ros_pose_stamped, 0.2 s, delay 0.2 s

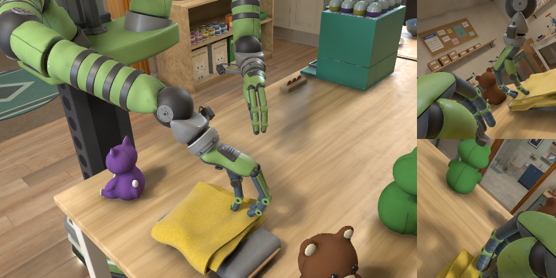R 881 -215 70, 10 4 -99, 93 34 11, 23, tips 15 22 147, 23 61 144, 6 60 144. L 750 -14 116, 43 -33 -84, -66 52 -55, 39, tips 15 -14 146, 23 -68 144, 6 -68 144. Camera 1297 -665 613, -64 56 -53, 69 72 -6
right_pose: {position: {x: 0.8808, y: -0.2154, z: 0.0699}, orientation: {x: 0.572, y: 0.818, z: 0.043, w: 0.030}}
right_gripper: {position: 0.0235}
right_thumb: {thumb_x: 0.0151, thumb_y: 0.0220, thumb_z: 0.1466}
right_index: {index_x: 0.0233, index_y: 0.0605, index_z: 0.1440}
right_middle: {middle_x: 0.0060, middle_y: 0.0605, middle_z: 0.1438}
left_pose: {position: {x: 0.7499, y: -0.0135, z: 0.1162}, orientation: {x: -0.419, y: 0.862, z: -0.256, w: 0.126}}
left_gripper: {position: 0.0386}
left_thumb: {thumb_x: 0.0148, thumb_y: -0.0140, thumb_z: 0.1464}
left_index: {index_x: 0.0232, index_y: -0.0677, index_z: 0.1440}
left_middle: {middle_x: 0.0064, middle_y: -0.0677, middle_z: 0.1439}

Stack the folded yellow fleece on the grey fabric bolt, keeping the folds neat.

right_pose: {position: {x: 0.8827, y: -0.2115, z: 0.0909}, orientation: {x: 0.473, y: 0.878, z: 0.001, w: 0.068}}
right_gripper: {position: 0.0575}
right_thumb: {thumb_x: 0.0156, thumb_y: 0.0026, thumb_z: 0.1456}
right_index: {index_x: 0.0233, index_y: 0.0755, index_z: 0.1440}
right_middle: {middle_x: 0.0060, middle_y: 0.0755, middle_z: 0.1438}
left_pose: {position: {x: 0.7500, y: -0.0133, z: 0.1162}, orientation: {x: -0.419, y: 0.862, z: -0.256, w: 0.126}}
left_gripper: {position: 0.0383}
left_thumb: {thumb_x: 0.0147, thumb_y: -0.0143, thumb_z: 0.1465}
left_index: {index_x: 0.0232, index_y: -0.0676, index_z: 0.1440}
left_middle: {middle_x: 0.0064, middle_y: -0.0682, middle_z: 0.1440}
